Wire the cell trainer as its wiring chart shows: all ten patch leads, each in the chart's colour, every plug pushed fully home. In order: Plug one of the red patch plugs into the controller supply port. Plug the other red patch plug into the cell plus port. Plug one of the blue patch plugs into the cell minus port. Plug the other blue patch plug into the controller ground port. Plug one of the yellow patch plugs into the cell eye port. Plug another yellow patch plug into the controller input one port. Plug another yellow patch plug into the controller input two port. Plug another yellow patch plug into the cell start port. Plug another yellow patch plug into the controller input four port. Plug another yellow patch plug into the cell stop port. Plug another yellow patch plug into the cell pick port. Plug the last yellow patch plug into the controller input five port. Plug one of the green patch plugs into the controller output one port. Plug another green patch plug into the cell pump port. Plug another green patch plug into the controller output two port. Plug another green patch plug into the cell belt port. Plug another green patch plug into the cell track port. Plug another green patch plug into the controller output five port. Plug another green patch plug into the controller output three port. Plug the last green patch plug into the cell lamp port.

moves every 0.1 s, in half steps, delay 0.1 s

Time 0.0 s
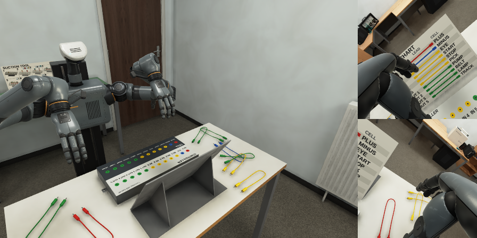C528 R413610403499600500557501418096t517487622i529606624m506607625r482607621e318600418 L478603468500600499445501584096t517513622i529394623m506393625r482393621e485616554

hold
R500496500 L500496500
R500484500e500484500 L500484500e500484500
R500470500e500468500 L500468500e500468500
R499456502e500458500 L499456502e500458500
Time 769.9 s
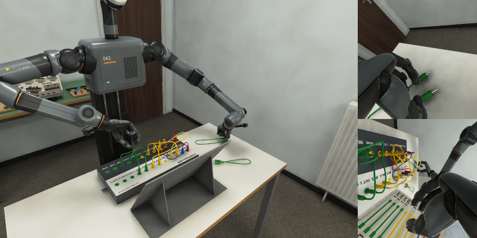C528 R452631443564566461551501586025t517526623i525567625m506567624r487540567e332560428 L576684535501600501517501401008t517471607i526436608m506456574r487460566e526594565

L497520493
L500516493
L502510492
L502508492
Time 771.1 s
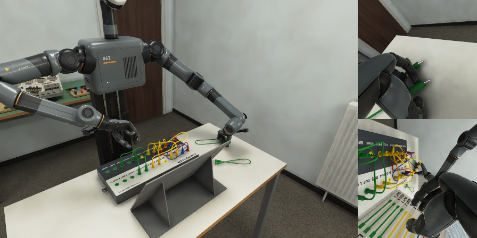C528 R451631443564566461551501586025t517526623i525567625m506567624r487540567e332560428 L576690531501600501519501402011t518472607i526434608m506456575r487460567e525596556

hold
Lt499502501
hold
Lt500499501i500502501
Lt500496501i500505501
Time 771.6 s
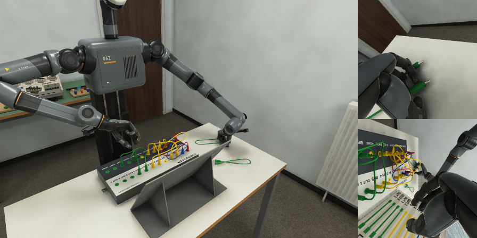C528 R451631443564566461551501586025t517526623i525567625m506567624r487540567e332560428 L576690531501600502519501402011t517473607i526435609m506456575r487460567e525596556

hold
Li500505500
Lt500498500i500505500
Li500505500
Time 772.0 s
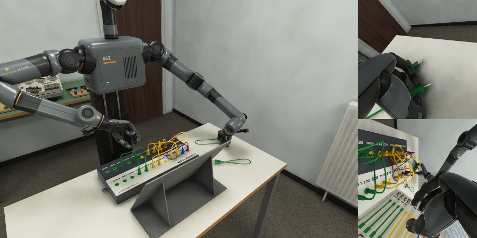C528 R451631443564566461551501586025t517526623i525567625m506567624r487540567e332560428 L576690530501600501519501402004t517469607i525440609m506456575r487460567e525596556

Lt500498500i500504500
Lt500502500i500499500
Lt500499499i500501499m500500499r500500498
Lt500498499i500502499m500500497r500500497
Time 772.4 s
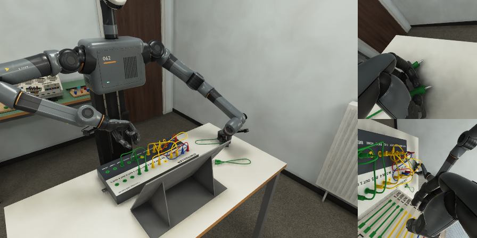C528 R451631443564566461551501586025t517526623i525567625m506567624r487540567e332560428 L576690530501600501519501402002t517469607i525443608m506456575r487460567e525596556

hold
Li500503500m500500497r500500497
Lt501497500m500500497r500500497
hold
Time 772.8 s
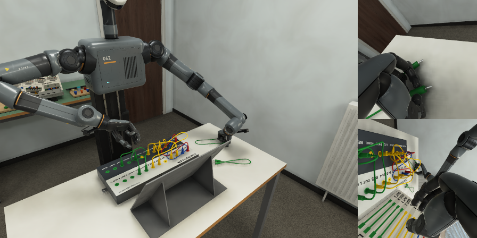C528 R451631443564566461551501586025t517526623i525567625m506567624r487540567e332560428 L576690530501600501519501402001t517468606i525444608m506456571r487460563e525596556

L498504499m500500497r500500497
hold
L498502499i500503499m500500497r500499498
hold
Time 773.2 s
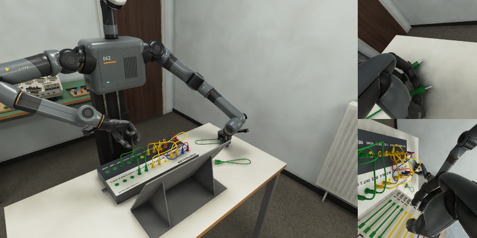C528 R451631443564566461551501586025t517526623i525567625m506567624r487540567e332560428 L576690530501600501519501402001t517468607i525444608m506456568r487460560e525596556

L500500500
L500498500m500499499r500499499
L498494499
L498490499t501496499i500504499
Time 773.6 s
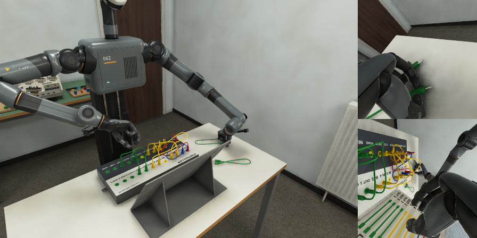C528 R452631443564566461551501586025t517526623i525567625m506567624r487540567e332560428 L576690530501600501519501402001t517468607i525444608m506456566r487458559e525596556

L499486502
L501484503
L501480503
L499480502
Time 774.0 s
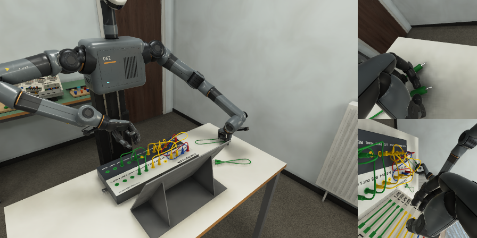C528 R451631443564566461551501586025t517526623i525567625m506567624r487540567e332560428 L576686530501600501519501402001t517468607i525445609m506455566r487458558e526595558

L499486502
hold
hold
hold
L492488498501494494500
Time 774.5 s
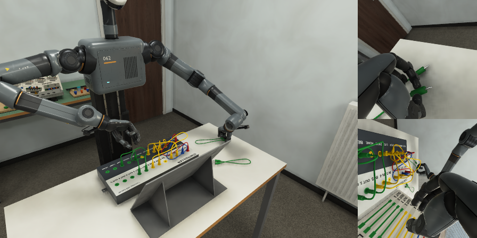C528 R452631443564566461551501586025t517526623i525567625m506567624r487540567e332560428 L576684531501600501519501402001t517468607i525445609m506455566r487458558e526594560

L482476498503488488500
L475466499506482483500
L468462499508478479500
L465458500507478476500e503484530
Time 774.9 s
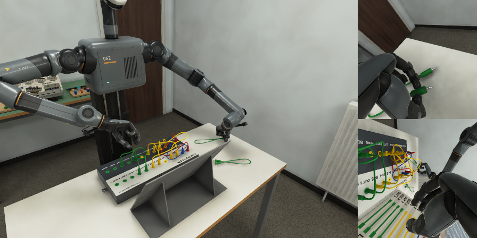C528 R452631443564566461551501586025t517526623i525567625m506567624r487540567e332560428 L573680530509600504527501404001t517468607i525445609m506455566r487458558e526593565

L464460501507476476500
L464462501506474478500e505484519
L465462500506472483500e508480514
L465464500505470484500e510478511
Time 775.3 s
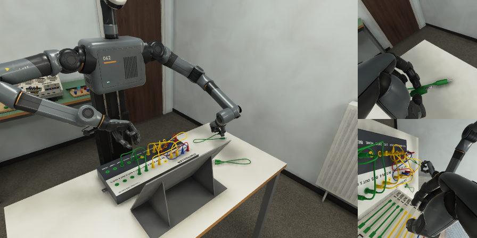C528 R452631443564566461551501586025t517526623i525567625m506567624r487540567e332560428 L566670531525596512544500410001t517468607i525445609m506455566r487458558e527590571

L465466500503468483500e509480508
R500500500 L465466500503468483500e507480507
L465466500505468484500e507478507
L465468500505468484500e509480505
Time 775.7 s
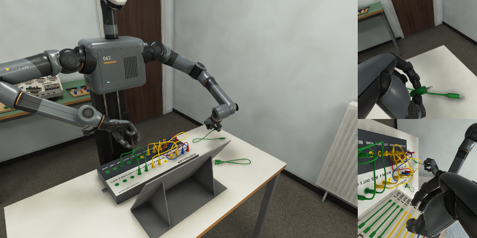C528 R452631443564566461551501586025t517526623i525567625m506567624r487540567e332560428 L558662531534591522564495423001t517468607i525445609m506455566r487458558e528585574

L468470502503468483500e509480505
L471472501503468483500e509478505
L474472500504468486500e508478502
L477474502503468488500e508476502
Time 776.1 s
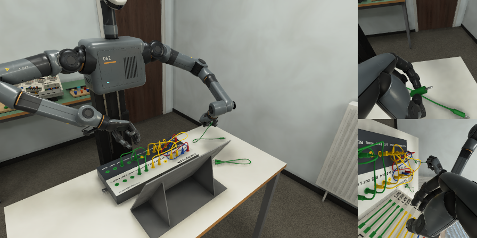C528 R452631443564566461551501586025t517526623i525567625m506567624r487540567e332560428 L551655532539586533579487440001t517468607i525445609m506455566r487458558e530580575

L482476503502466489500e507474504
L483476504502466489500e506474506
L482478503502466489500e505476508
L485480502500466488500
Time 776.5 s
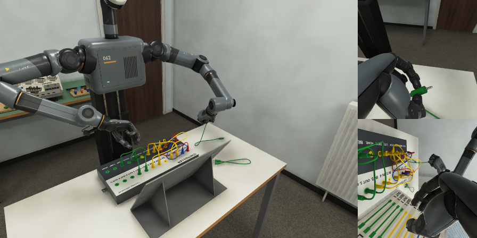C528 R452631443564566461551501586025t517526623i525567625m506567624r487540567e332560428 L547649533537582544590480461001t517468607i525445609m506455566r487458558e532575576

L485480502500466488500
L486480501502468489500
L488478500503466488500
L490476496504466490500
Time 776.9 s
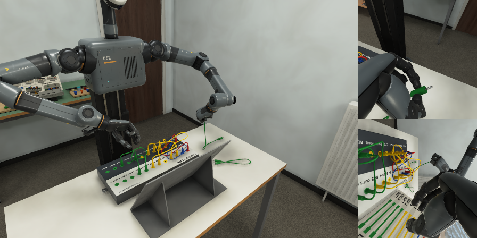C528 R452631443564566461551501586025t517526623i525567625m506567624r487540567e332560428 L543645534532578554595472484001t517468607i525445609m506455566r487458558e532572578

L491476492503466495500
L495476490504464498500
L495478490503464499500
L495476490502466501500
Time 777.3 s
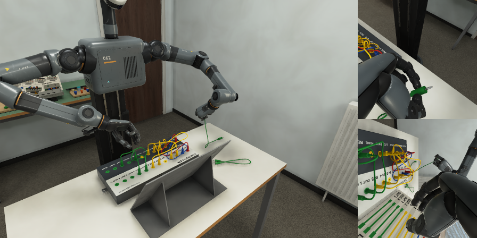C528 R452631443564566461551501586025t517526623i525567625m506567624r487540567e332560428 L540639533520575563594467509001t517468607i525445609m506455566r487458558e532571580

L494476491503466502500
L494474491503464502500
L495476490503464502500
L495476490503464502500
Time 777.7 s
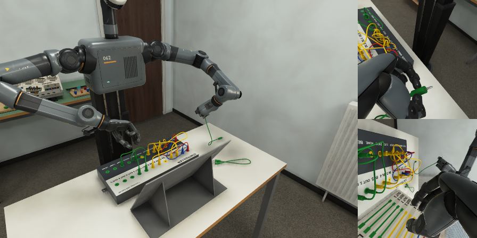C528 R452631443564566461551501586025t517526623i525567625m506567624r487540567e332560428 L538634531502574567589468533001t517468607i525445609m506455566r487458558e531570581

L495476490503464502500
L497476489501466506500
L500476488498468511500
L504476486497468512500
